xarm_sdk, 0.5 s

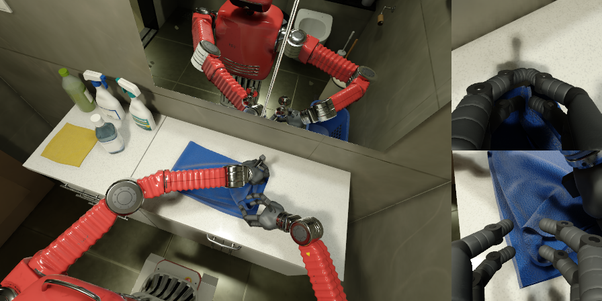R 520 -246 93, 26 74 -62, 94 -33 -1, 28, tips 19 -22 147, 18 22 147, -18 22 147, -18 -22 147. L 696 -265 53, 58 -41 -71, -58 -82 0, 0, tips 18 4 147, 18 -5 148, -18 -9 145, -18 9 145. Camera 257 -206 922, 48 11 -87, 32 -95 5
right.set_servo_cartesian([520.3, -245.6, 93.4, -179.1, -51.3, 69.8])
right.set_gripper_position(189)
right.move_thumb(18.6, -22.1, 146.6)
right.move_index(18.4, 22.0, 146.6)
right.move_middle(-18.4, 22.4, 147.0)
right.move_ring(-18.4, -22.2, 146.7)
left.set_servo_cartesian([696.2, -264.6, 53.4, 179.8, -45.0, -35.1])
left.set_gripper_position(0)
left.move_thumb(18.5, 4.2, 146.7)
left.move_index(18.4, -5.1, 147.6)
left.move_middle(-18.4, -9.0, 144.7)
left.move_ring(-18.4, 9.2, 144.8)

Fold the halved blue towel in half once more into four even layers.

right.set_servo_cartesian([522.0, -245.9, 91.8, -180.1, -51.9, 75.9])
right.set_gripper_position(185)
right.move_index(18.4, 21.9, 146.6)
right.move_middle(-18.4, 22.7, 147.1)
right.move_ring(-18.4, -21.8, 146.7)
left.set_servo_cartesian([696.1, -264.8, 53.6, 179.8, -45.0, -35.2])
left.set_gripper_position(3)
left.move_thumb(18.5, -22.5, 130.0)
left.move_index(18.4, 34.0, 120.4)
left.move_middle(-18.4, 22.4, 125.1)
left.move_ring(-18.4, -22.0, 125.2)
